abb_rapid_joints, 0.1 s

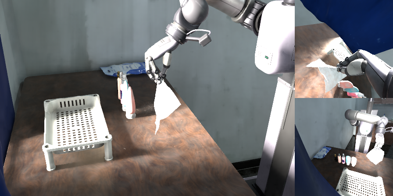R joints 117 8 76 89 -100 -75 83, 521 115 987, 0 0 -100, 100 -1 0, 0, tips 13 33 105, 21 39 105, 3 40 107, -10 38 102. Torso joints 701. Camera 738 835 1325, -22 -86 -46, -97 25 0
MoveAbsJ [116.7,8.3,76.0,88.7,-100.1,-74.7,83.2], vmax, fine, tool0;
g_MoveTo 0.0;
Set_thumb [12.6,33.4,105.1];
Set_index [20.8,39.0,104.5];
Set_middle [3.4,40.5,106.7];
Set_ring [-10.3,38.4,102.1];
Set_torso [700.6];

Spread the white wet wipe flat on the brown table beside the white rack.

MoveAbsJ [116.7,8.4,76.0,88.7,-100.2,-74.7,83.3], vmax, fine, tool0;
Set_thumb [14.2,53.3,96.8];
Set_index [16.1,29.6,100.3];
Set_middle [4.1,33.0,102.8];
Set_ring [-10.3,38.3,102.1];
